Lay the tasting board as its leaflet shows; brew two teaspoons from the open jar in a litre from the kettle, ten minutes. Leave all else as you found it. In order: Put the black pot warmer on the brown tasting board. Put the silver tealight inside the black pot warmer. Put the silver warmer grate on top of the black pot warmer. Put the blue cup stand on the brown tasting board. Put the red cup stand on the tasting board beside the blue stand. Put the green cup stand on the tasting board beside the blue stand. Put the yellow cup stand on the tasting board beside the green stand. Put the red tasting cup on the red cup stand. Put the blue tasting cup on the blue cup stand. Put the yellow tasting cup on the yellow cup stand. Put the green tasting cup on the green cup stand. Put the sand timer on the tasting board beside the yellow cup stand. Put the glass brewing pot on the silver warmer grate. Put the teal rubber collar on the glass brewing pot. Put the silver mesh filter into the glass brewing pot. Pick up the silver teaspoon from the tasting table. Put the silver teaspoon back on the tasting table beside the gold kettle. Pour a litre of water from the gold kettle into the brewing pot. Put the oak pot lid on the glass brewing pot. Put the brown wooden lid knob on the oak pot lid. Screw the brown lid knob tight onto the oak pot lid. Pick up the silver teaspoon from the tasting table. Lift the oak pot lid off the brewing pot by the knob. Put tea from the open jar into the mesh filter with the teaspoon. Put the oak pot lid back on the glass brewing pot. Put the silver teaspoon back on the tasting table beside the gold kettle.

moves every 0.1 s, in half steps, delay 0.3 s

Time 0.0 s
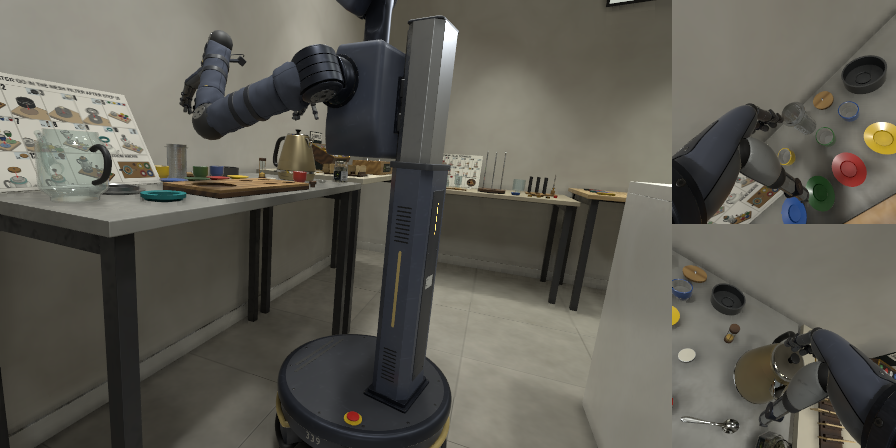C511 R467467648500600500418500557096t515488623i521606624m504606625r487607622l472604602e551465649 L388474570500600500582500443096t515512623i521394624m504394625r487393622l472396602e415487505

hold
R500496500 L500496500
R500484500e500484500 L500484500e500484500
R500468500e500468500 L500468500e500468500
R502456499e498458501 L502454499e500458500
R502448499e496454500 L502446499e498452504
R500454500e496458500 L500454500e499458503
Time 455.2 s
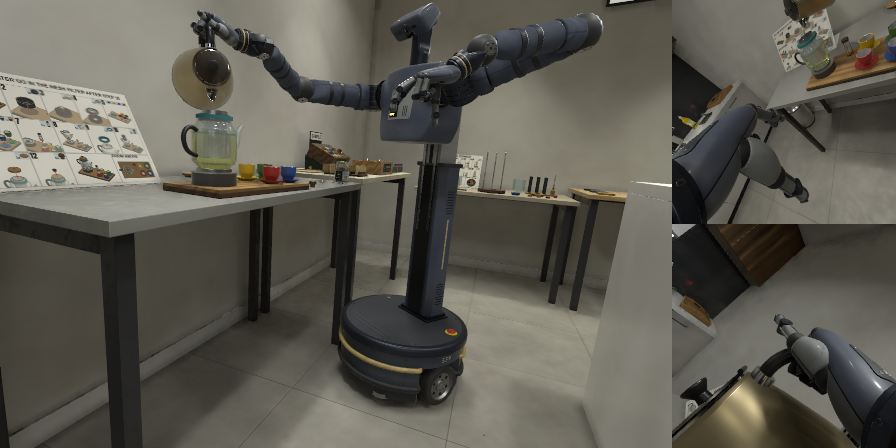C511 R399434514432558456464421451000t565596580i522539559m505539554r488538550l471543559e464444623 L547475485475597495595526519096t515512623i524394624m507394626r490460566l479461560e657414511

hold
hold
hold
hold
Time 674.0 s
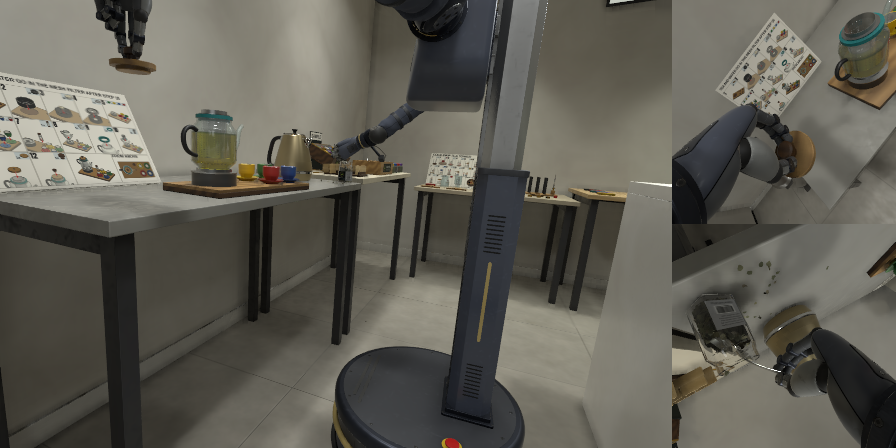C511 R502502664453505588432561460000t513542624i523552624m506555625r490543556l478542551e601430631 L408463424500600500571500429020t515471624i524437624m507435625r490457556l478459551e494436380

R497502499505502490500
R497502499503500493500
hold
hold
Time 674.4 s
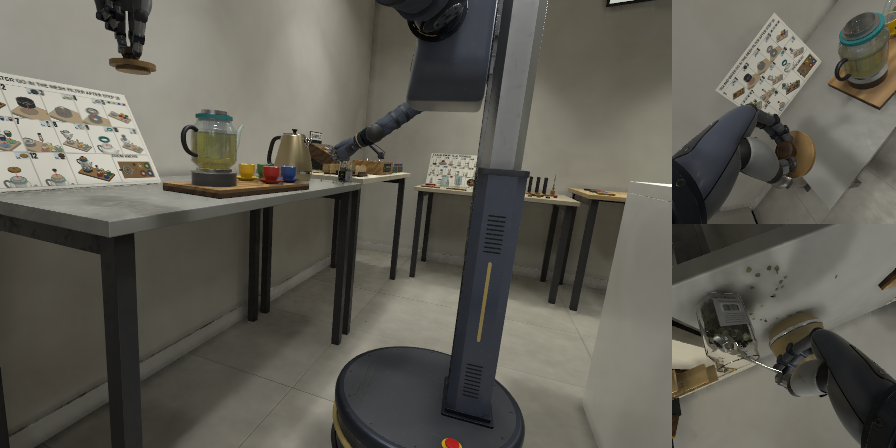C511 R501503663454505588438570464000t514542625i524553625m506555625r490543556l478542551e599432631 L408463424500600500571500429020t515471624i524437624m507435625r490457556l478459551e494436380

hold
hold
hold
hold
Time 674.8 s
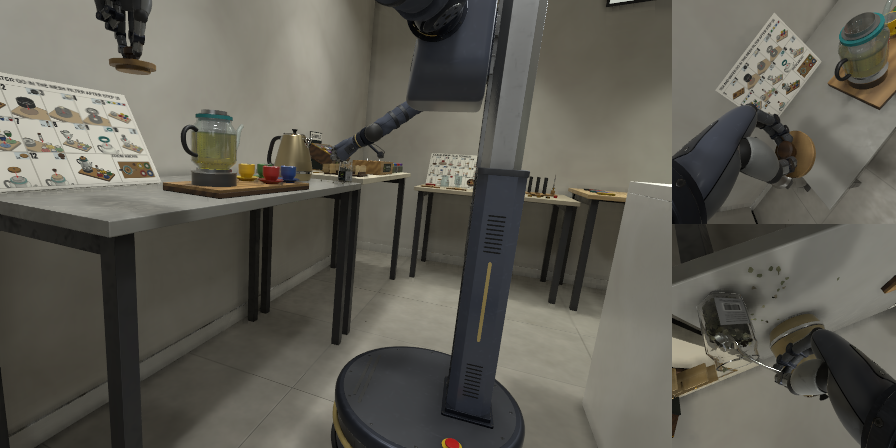C511 R501503663454505588439570464000t514542625i524553625m506555625r490543556l478542551e599432631 L408462424500600500571500429020t515471624i524437624m507435625r490457556l478459551e494436380

hold
hold
hold
hold
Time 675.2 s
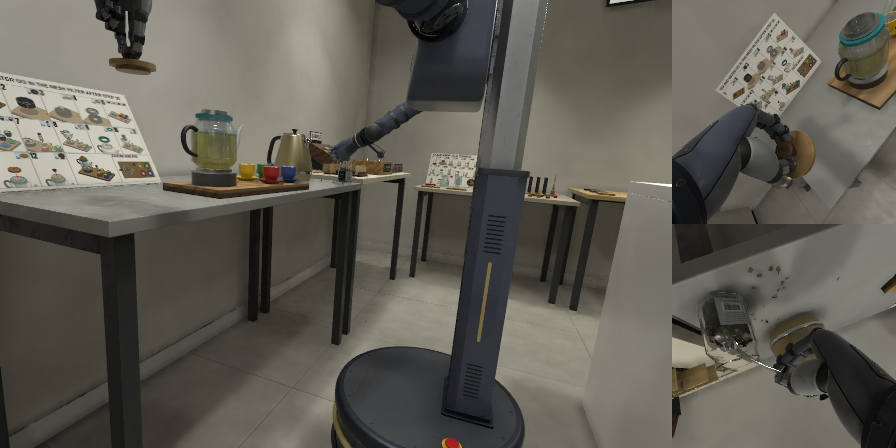C511 R501503663454505588439570464000t514542625i524553625m506555625r490543556l478542551e599432631 L408463424500600500571500429020t515471624i524437624m507435625r490457556l478459551e494436380

hold
hold
hold
hold
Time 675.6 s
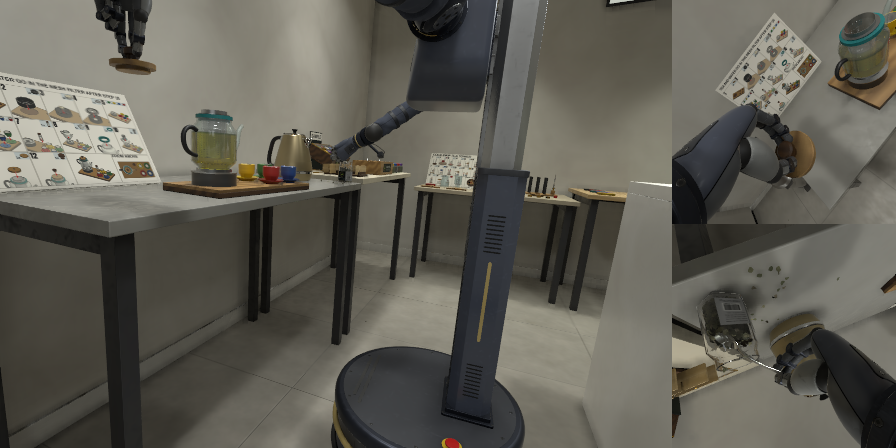C511 R501503663454505588439570464000t514542625i524553625m506555625r490543556l478542551e599432631 L408463424500600500571500429020t515471624i524437624m507435625r490457556l478459551e494436380

hold
hold
hold
hold
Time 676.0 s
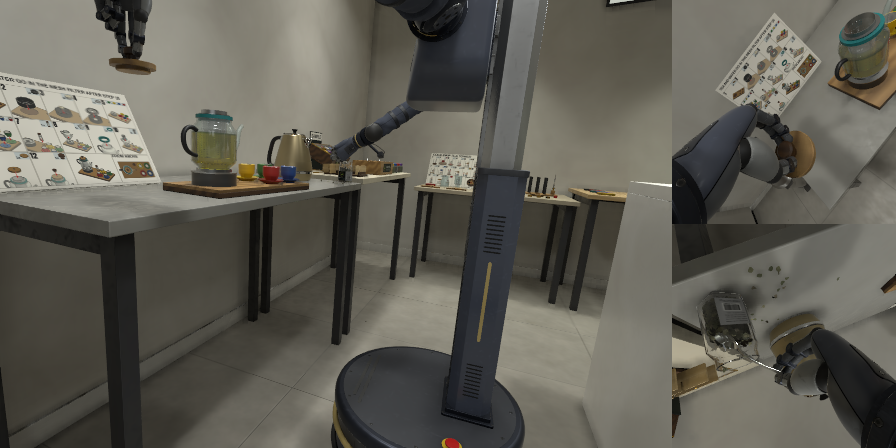C511 R501503663454505588439570464000t514542625i524553625m506555625r490543556l478542551e599432631 L408463424500600500571500429020t515471624i524437624m507435625r490457556l478459551e494436380

hold
hold
hold
hold
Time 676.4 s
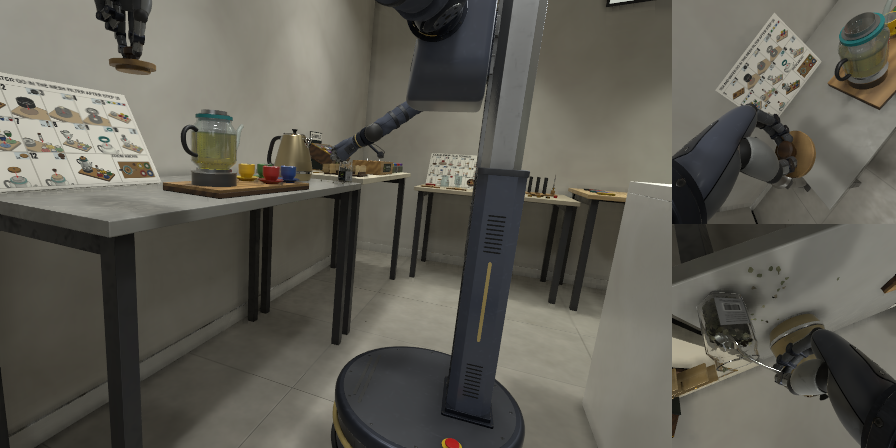C511 R501503663454505588439570464000t514542625i524553625m506555625r490543556l478542551e599432631 L408463424500600500571500429020t515471624i524437624m507435625r490457556l478459551e494436380

hold
hold
hold
hold
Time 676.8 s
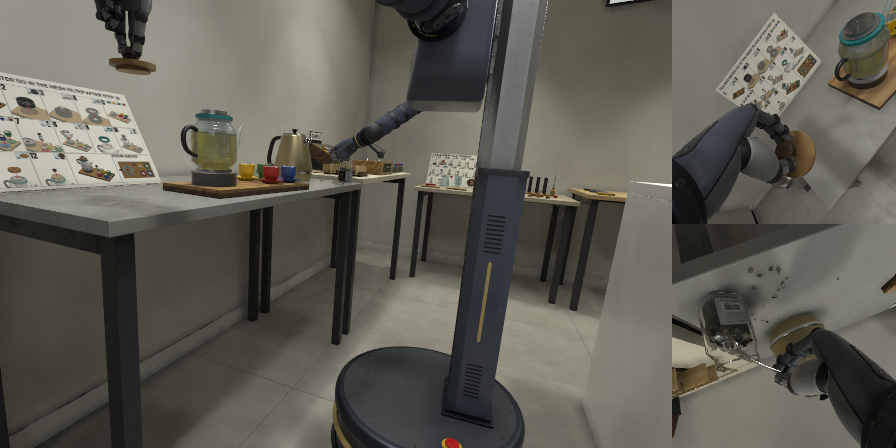C511 R501503663454505588439570464000t514542625i524553625m506555625r490543556l478542551e599432631 L408463424500600500571500429020t515471624i524437624m507435625r490457556l478459551e494436380

hold
hold
Rt504516494m499490495
hold
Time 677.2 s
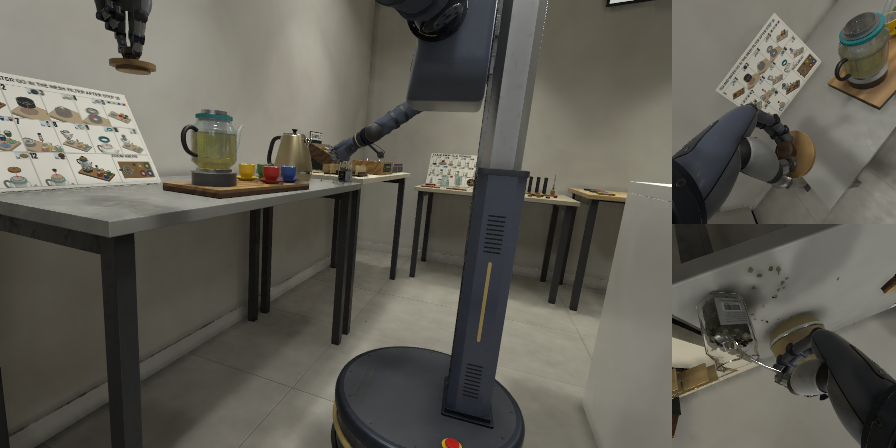C511 R501503663454505588439570464000t514542625i524553625m506555625r490543556l478542551e599432631 L408463424500600500571500429020t515471624i524437624m507435625r490457556l478459551e494436380

hold
hold
Lt501480494m499511495
hold
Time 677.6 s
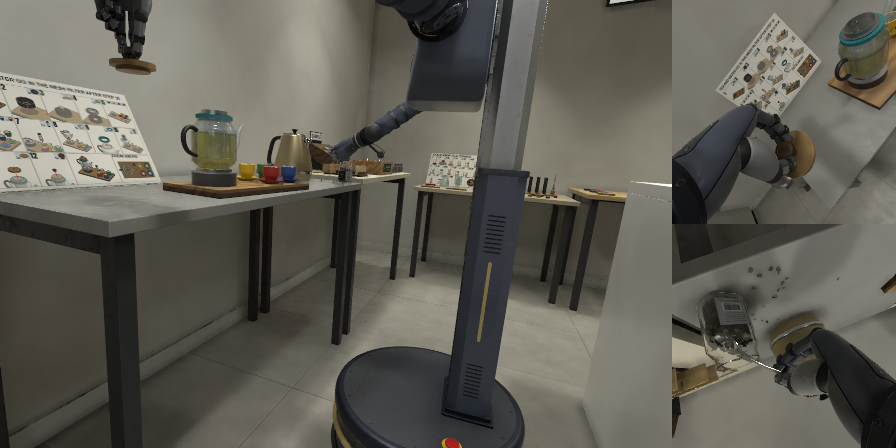C511 R501503663454505588439570464000t514542625i524553625m506555625r490543556l478542551e599432631 L408463424500600500571500429020t515471624i524437624m507435625r490457556l478459551e494436380

hold
hold
hold
hold
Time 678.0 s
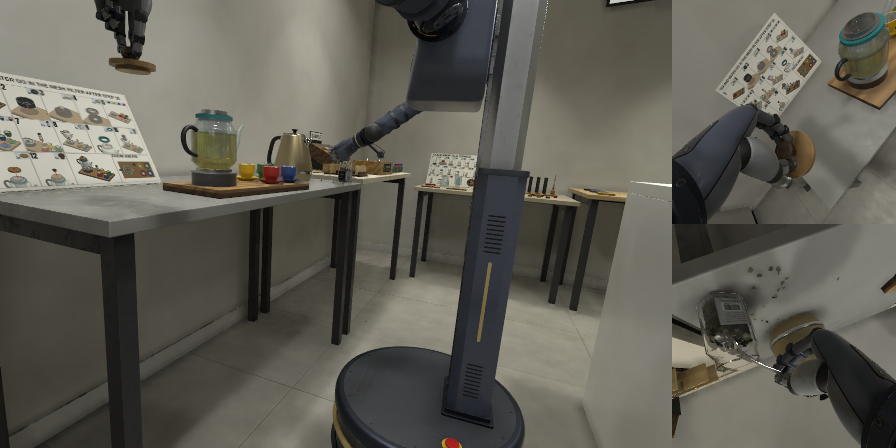C511 R501503663454505588439570464000t514542625i524553625m506555625r490543556l478542551e599432631 L408463424500600500571500429020t515471624i524437624m506435625r490457556l478459551e494436380

hold
hold
hold
hold
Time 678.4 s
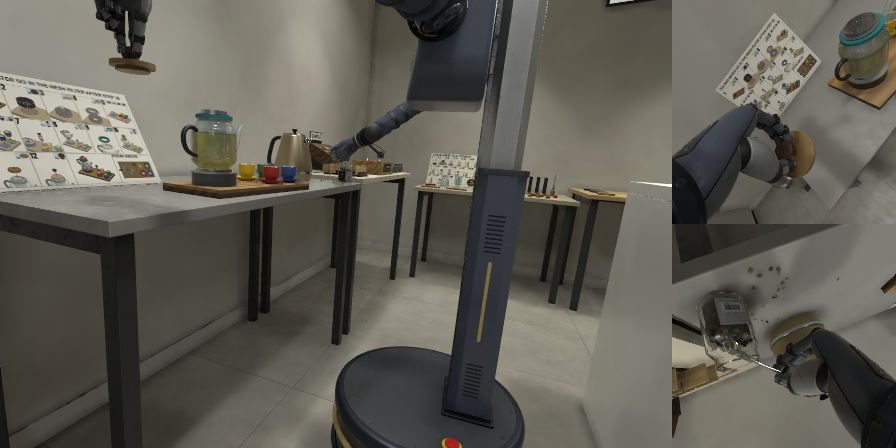C511 R501503663454505588439570464000t514542625i524553625m506555625r490543556l478542551e599432631 L408463424500600500571500429020t515471624i524437624m506435625r490457556l478459551e494436380

hold
hold
hold
hold
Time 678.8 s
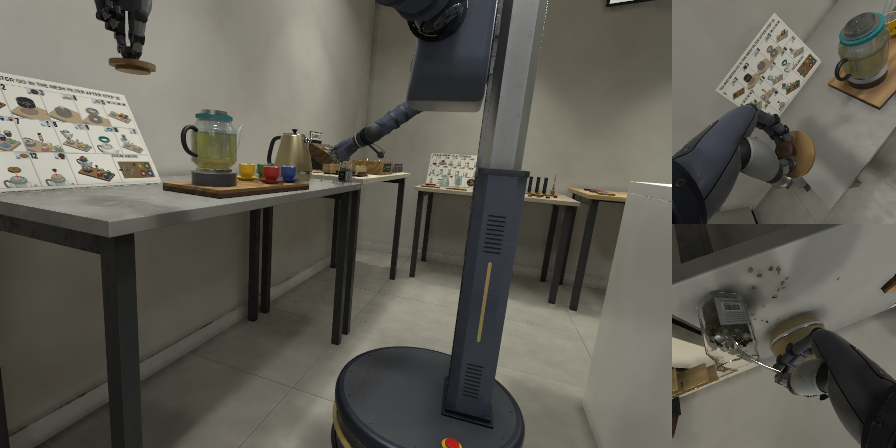C511 R501503663454505588439570464000t514542625i524553625m506555625r490543556l478542551e599432631 L408463424500600500571500429020t515471624i524437624m506435625r490457556l478459551e494436380

R500500500501500497500
R500500500503500493500
R496500498505500490500
R493500497506500487500
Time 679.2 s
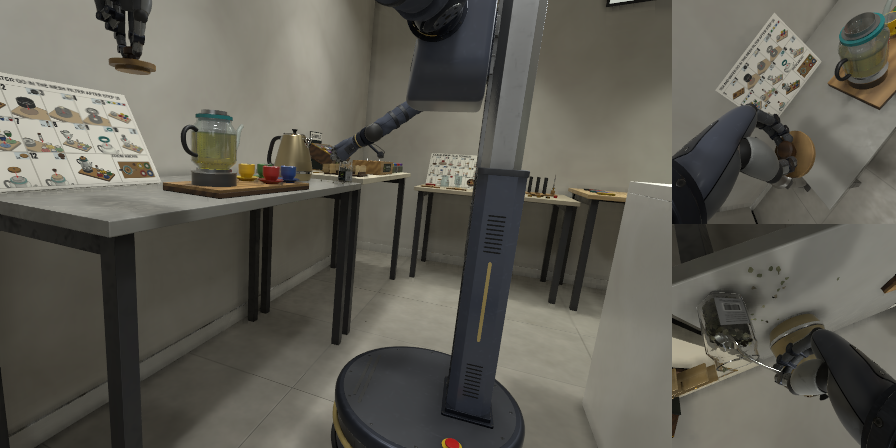C511 R501503663454505588440571464000t514542625i524553625m506555625r490543556l478542551e599432631 L408463424500600500571500429020t515471624i524437624m506435625r490457556l478459551e494436380

R491500496506500487500
R491500494506500487500
R492498495506500487500
R492498495507500489500
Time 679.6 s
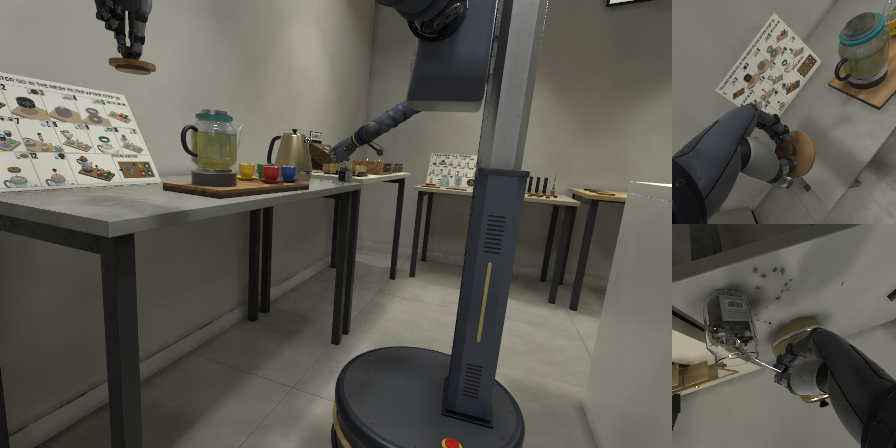C511 R500503663454506589446578467000t514542625i524553625m506554625r490543556l478542551e597433632 L408462424500600500571500429020t515471624i524437624m506435625r490457556l478459551e494436380

R492500495509500487500
R492500495508500486500
R492500498506500487500
R492502495506500487500
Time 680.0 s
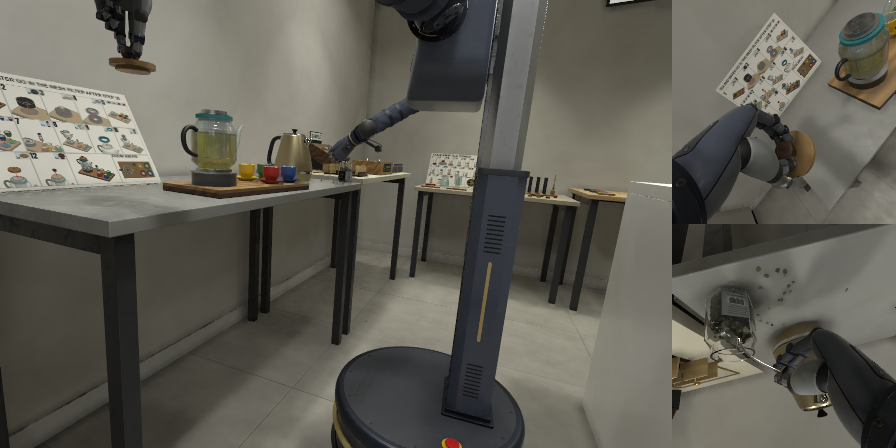C511 R498503662455505589454584472000t515542625i524553625m506554625r490543556l478542551e595435632 L408462424500600500571500429020t515471624i524437624m506435625r490457556l478459551e494436380

R492502495508500486500
R492502495507500484500m499492496e478504502
R492502495508500486500
R491500496507500489500
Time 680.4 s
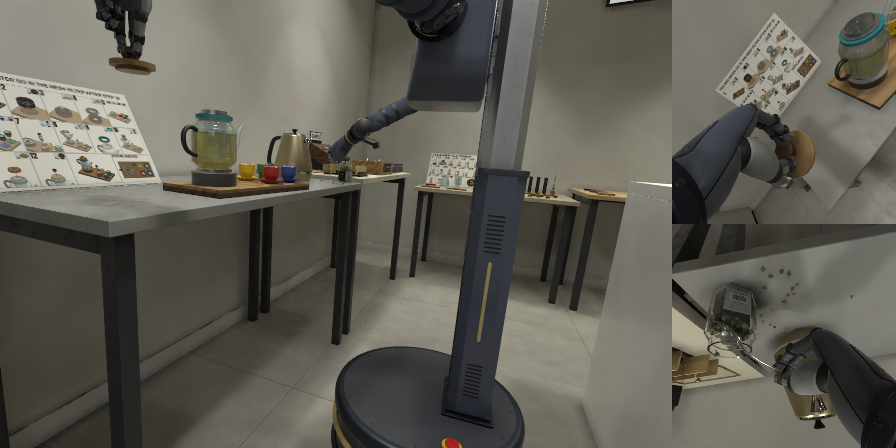C511 R497503661455505589464590476000t515542625i524554625m506554625r490543556l478542551e591437632 L408462424500600500571500429020t515471624i524437624m506435625r490457556l478459551e494436380

R492500495504502488500
R491498496505502490500
R491498496507500489500
R492500495506500487500
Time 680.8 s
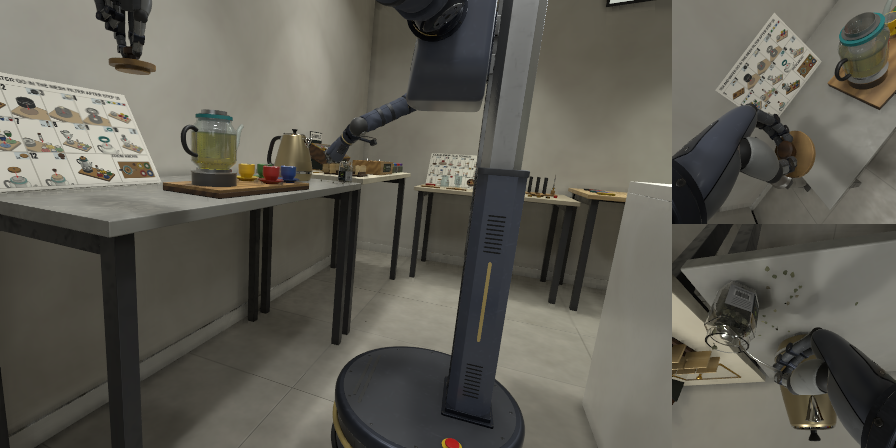C511 R495503660456506590473594481000t515542625i524554625m506554625r490543556l478542551e587438632 L408463424500600500571500429020t515471624i524437624m506435625r490457556l478459551e494436380

R495502496506500487500
R495506496508500486500
R496508498509500485500
R494508499508500483500
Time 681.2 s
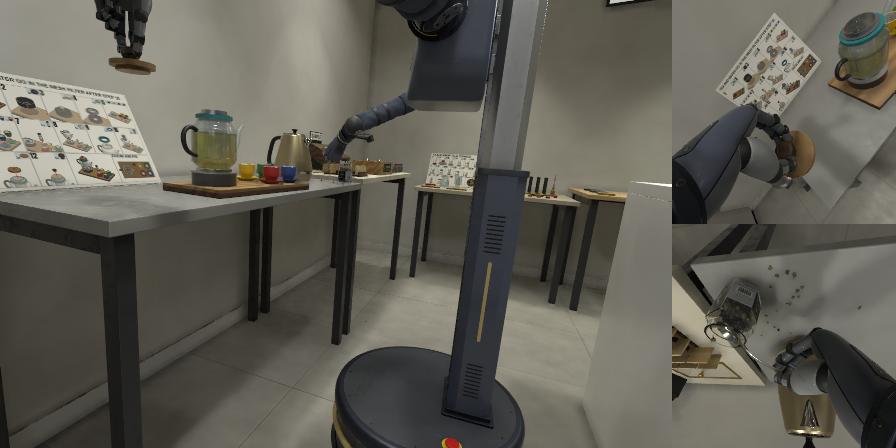C511 R493503659456506590481597485000t515542625i524554625m506554625r490543556l478542551e584439632 L408463424500600500571500429020t515471624i524437624m506435625r490457556l478459551e494436380

R494510499508500483500
R496510498508500483500
R498510497508500483500
R499510498509500485500t502516494i498492497m500493497
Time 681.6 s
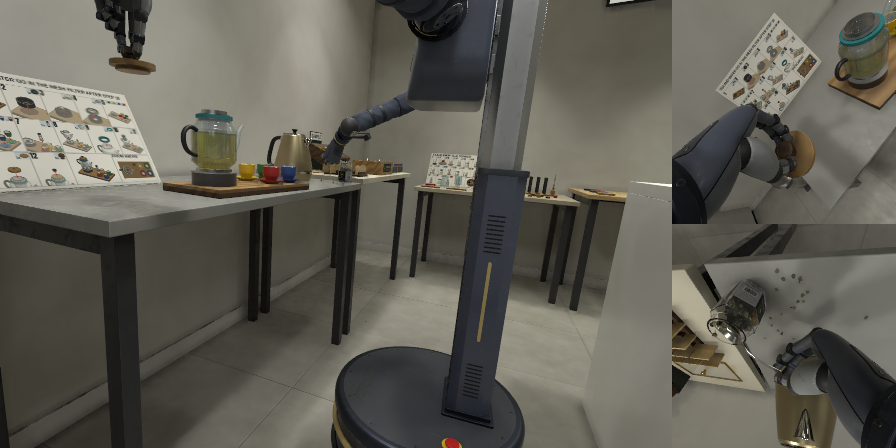C511 R492505659457505590495600492000t515542625i524554625m506554625r490543556l478542551e579442632 L408462424500600500571500429020t515471624i524437624m506435625r490457556l478459551e494436380

R497508499509500485500
R497508499508500483500
R497506499507500484500
R499504498506500487500
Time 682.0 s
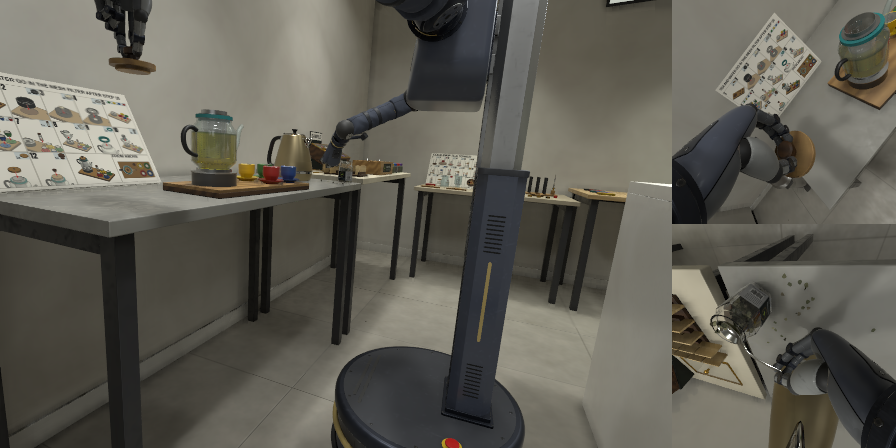C511 R491508658457504590507600499000t514542625i524554625m506554625r490543556l478542551e574445631 L408462424500600500571500429020t515471624i524437624m506435625r490457556l478459551e494436380

R500502500507502489500
R500502500507502489500
R499500498507500489500
R502498499505500490500
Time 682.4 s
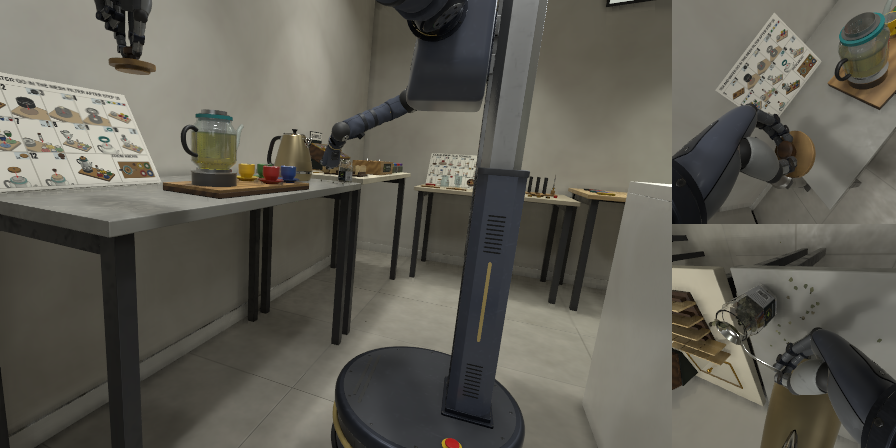C511 R491509658458504591518598504000t514542625i524554625m506554626r490543556l478542551e570446630 L408463424500600500571500429020t515471624i524437624m506435625r490457556l478459551e494436380

R500494500504500491500
R500494500505500492500
R500496500503500493500
hold
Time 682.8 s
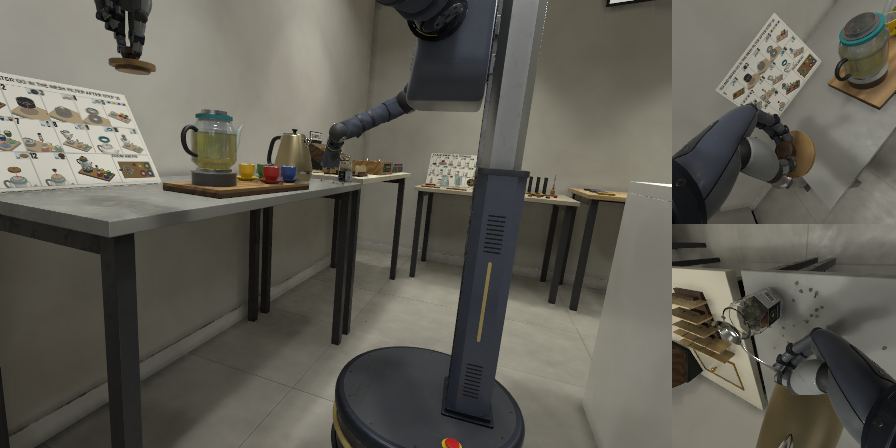C511 R491508658458504591526596508000t514542625i524554625m506554626r490543556l478542551e568447630 L408463424500600500571500429020t515471624i524437624m506435625r490457556l478459551e494436380

R500498500
hold
hold
hold
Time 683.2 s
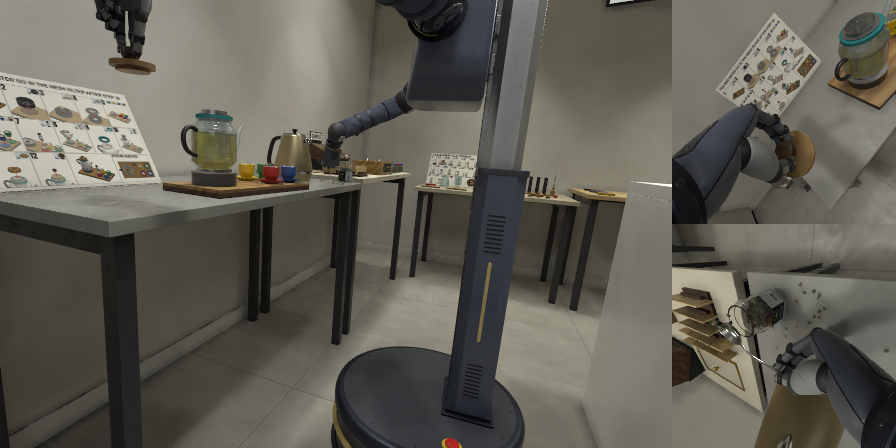C511 R491508658458504591528595509000t514542625i524554625m506554626r490543556l478542551e567447629 L408463424500600500571500429020t515471624i524437624m506435625r490457556l478459551e494436380

hold
hold
hold
hold
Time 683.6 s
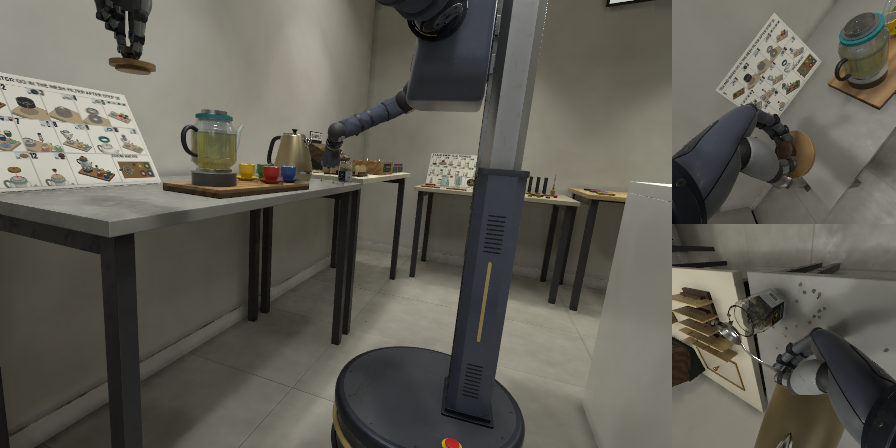C511 R491508658458504591528595509000t514542625i524554625m506554626r490543556l478542551e567447629 L408463424500600500571500429020t515471624i524437624m506435625r490457556l478459551e494436380

R500492500500498500500
R502484499500496500500
R500472488500492500500t501515493i498491496
R498464475500488500500
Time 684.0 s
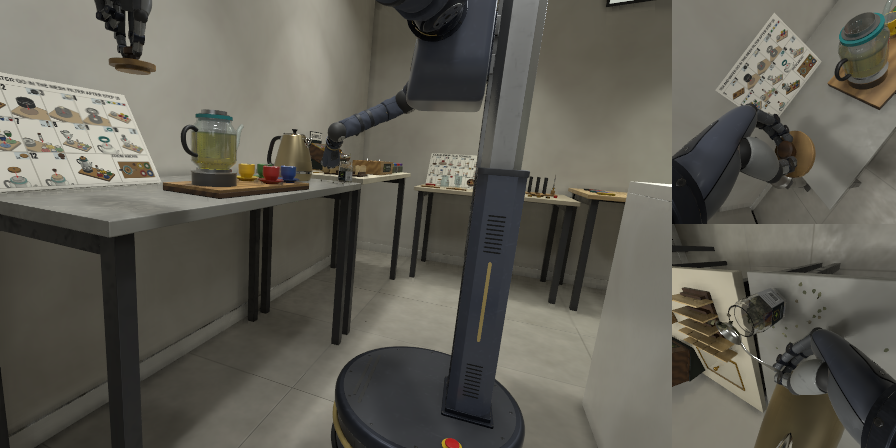C511 R491507658458504591528595509000t514542625i524554625m506554626r490543556l478542551e567447630 L408463424500600500571500429020t515471624i524437624m506435625r490457556l478459551e494436380

R496462455501484502500
R491464437499482503500
R490464431498482501500t502516494i498493497e498484504
R489464429500482500500e495488503
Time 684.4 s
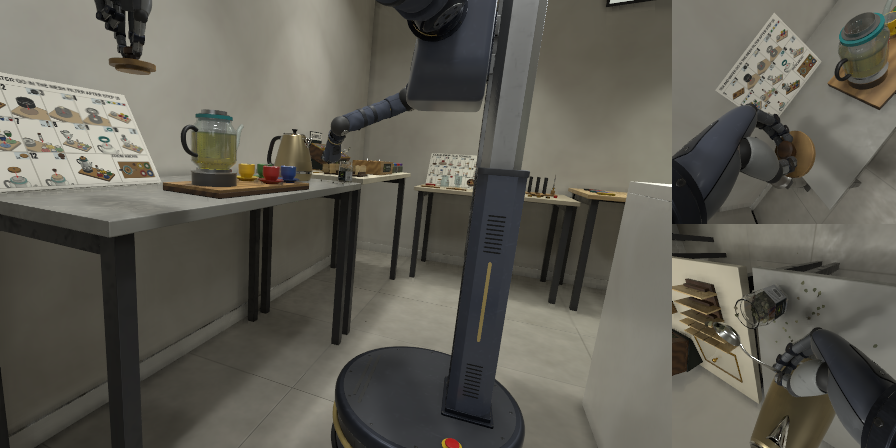C511 R490501654451504587527596511000t514542624i524553625m506554625r490543556l478542551e570444631 L408462424500600500571500429020t515471624i524437624m506435625r490457556l478459551e494436380

R489464426501482502500
R489464426499480503500 L500498500501500502500
R486464429499480503500
R485468427498482501500 L502500499
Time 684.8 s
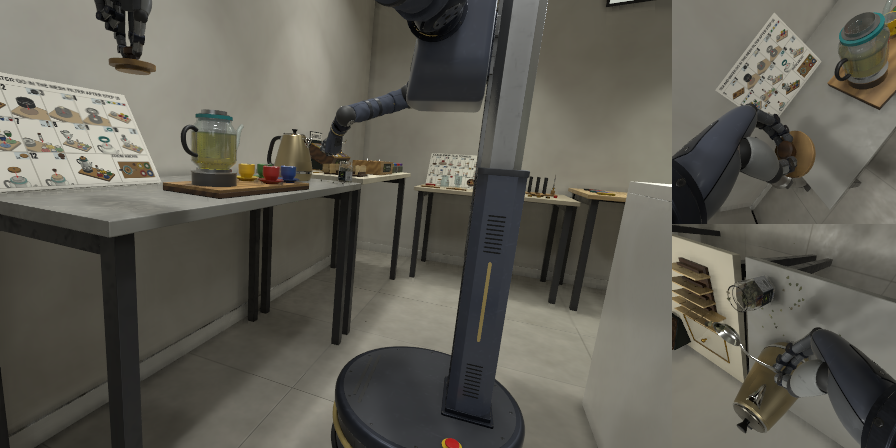C511 R488493638439504580525596514000t514542624i524553624m506554625r490543556l478542551e571442632 L408463424500600500571500429020t515471624i524437624m506435625r490457556l478459551e494436380

R482472426500482500500 Lt500480494i498507498
R480474427501482502500
R479476426501482502500
R476476425500482500500
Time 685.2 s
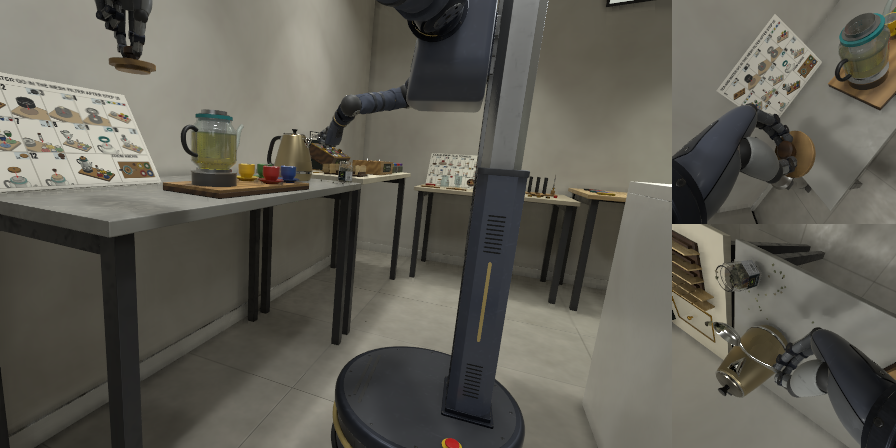C511 R484486621428504570521596516000t514542624i524553625m506554625r490543556l478542551e568442631 L408462424499600500571501429020t515471624i524437624m506435625r490457556l478459551e494436379

R475478426500484500500e447502486
R474482424500484500500e443506481
R472484425500484500500e443510477
R472486425500486500500
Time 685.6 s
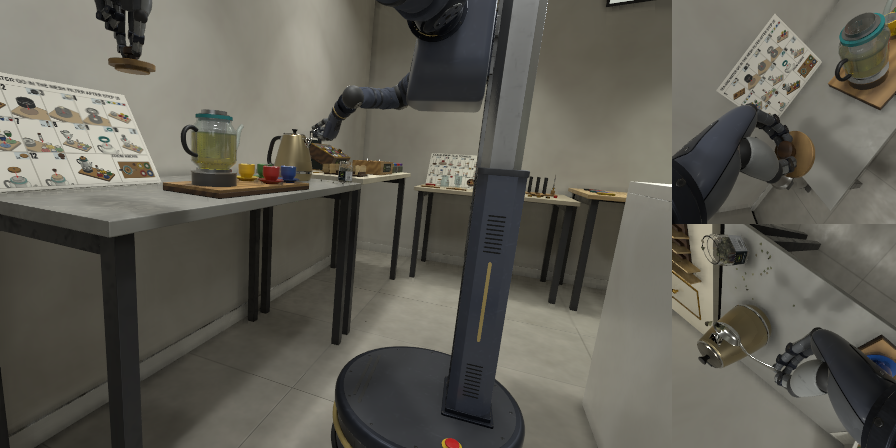C511 R479480602419503558518596520000t514542624i524553625m506554625r490543556l478542551e557444628 L408462424499600500571501429020t514471624i523437625m506435625r490457556l478459551e494436379

R472486425500486500500
R469486425500484500500
R468488426500484500500
R468488426500486500500
